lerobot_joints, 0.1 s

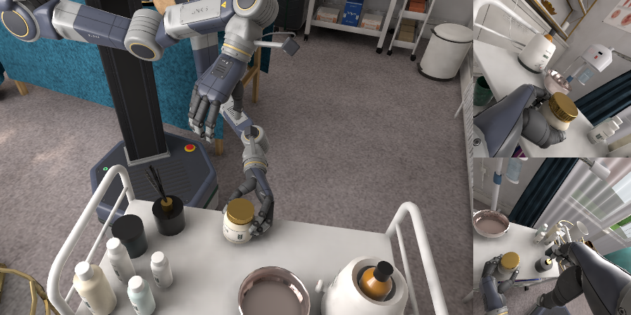R joints -55 89 29 25 -71 -114 88, 524 128 841, 0 0 -100, 48 -88 0, 79, tips 15 -1 125, 21 94 126, 4 94 125, -13 94 122, -28 95 107. L joints 25 12 -21 78 72 -30 10, 615 131 634, 46 -85 -25, -88 -47 0, 62, tips 17 -12 125, 21 -90 127, 3 -89 125, -13 -88 122, -27 -89 109. Torso joints 330. Camera 1054 -61 1287, -67 28 -69, 37 93 1
{"right_j1.pos": -55.0, "right_j2.pos": 89.1, "right_j3.pos": 29.2, "right_j4.pos": 24.6, "right_j5.pos": -71.4, "right_j6.pos": -114.4, "right_j7.pos": 87.7, "right_grip.pos": 83, "right_thumb_x.pos": 14.5, "right_thumb_y.pos": -0.6, "right_thumb_z.pos": 124.8, "right_index_x.pos": 20.8, "right_index_y.pos": 93.8, "right_index_z.pos": 125.6, "right_middle_x.pos": 4.3, "right_middle_y.pos": 94.0, "right_middle_z.pos": 125.4, "right_ring_x.pos": -12.7, "right_ring_y.pos": 94.3, "right_ring_z.pos": 121.9, "right_little_x.pos": -27.6, "right_little_y.pos": 95.0, "right_little_z.pos": 107.0, "left_j1.pos": 24.6, "left_j2.pos": 12.0, "left_j3.pos": -20.5, "left_j4.pos": 78.3, "left_j5.pos": 72.5, "left_j6.pos": -30.2, "left_j7.pos": 9.8, "left_grip.pos": 65, "left_thumb_x.pos": 17.2, "left_thumb_y.pos": -11.9, "left_thumb_z.pos": 124.8, "left_index_x.pos": 20.7, "left_index_y.pos": -89.7, "left_index_z.pos": 127.4, "left_middle_x.pos": 3.4, "left_middle_y.pos": -88.8, "left_middle_z.pos": 125.2, "left_ring_x.pos": -12.8, "left_ring_y.pos": -87.7, "left_ring_z.pos": 121.6, "left_little_x.pos": -27.3, "left_little_y.pos": -88.9, "left_little_z.pos": 109.3, "t1.pos": 330.1}

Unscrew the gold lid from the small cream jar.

{"right_j1.pos": -55.0, "right_j2.pos": 89.1, "right_j3.pos": 29.2, "right_j4.pos": 24.6, "right_j5.pos": -71.4, "right_j6.pos": -114.4, "right_j7.pos": 87.7, "right_grip.pos": 82, "right_thumb_x.pos": 14.6, "right_thumb_y.pos": -0.5, "right_thumb_z.pos": 124.8, "right_index_x.pos": 21.4, "right_index_y.pos": 93.5, "right_index_z.pos": 125.4, "right_middle_x.pos": 4.1, "right_middle_y.pos": 93.5, "right_middle_z.pos": 125.6, "right_ring_x.pos": -12.6, "right_ring_y.pos": 94.5, "right_ring_z.pos": 121.8, "right_little_x.pos": -27.2, "right_little_y.pos": 95.3, "right_little_z.pos": 107.0, "left_j1.pos": 24.5, "left_j2.pos": 12.1, "left_j3.pos": -20.5, "left_j4.pos": 78.3, "left_j5.pos": 72.6, "left_j6.pos": -30.2, "left_j7.pos": 9.8, "left_grip.pos": 49, "left_thumb_x.pos": 19.9, "left_thumb_y.pos": -64.7, "left_thumb_z.pos": 104.7, "left_index_x.pos": 20.5, "left_index_y.pos": -65.2, "left_index_z.pos": 126.1, "left_middle_x.pos": 4.4, "left_middle_y.pos": -60.9, "left_middle_z.pos": 119.2, "left_ring_x.pos": -11.7, "left_ring_y.pos": -80.5, "left_ring_z.pos": 121.4, "left_little_x.pos": -27.4, "left_little_y.pos": -88.7, "left_little_z.pos": 109.3, "t1.pos": 330.2}
